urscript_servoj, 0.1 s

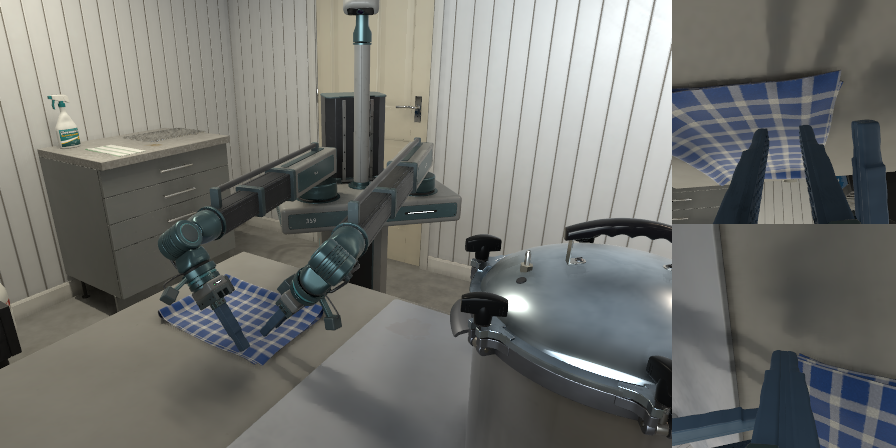R joints 33 139 141 37 -83 -164, 723 -432 50, 42 44 -80, -64 -48 -60, 0. L joints -30 226 227 39 -99 -101, 681 -371 57, -45 -46 -77, 71 -70 0, 27. Torso joints 512. Camera 1536 -403 597, -92 18 -35, 20 98 -1
servoj([0.5685, 0.139, 0.141, 0.6423, -1.4557, -2.8542]) # right
rq_move(255) # right
servoj([-0.5304, 0.226, 0.227, 0.6777, -1.7255, -1.7666]) # left
rq_move(170) # left
set_torso([0.512])

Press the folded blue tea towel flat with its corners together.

servoj([0.5676, 0.139, 0.140, 0.6406, -1.4555, -2.8535]) # right
rq_move(248) # right
set_torso([0.484])
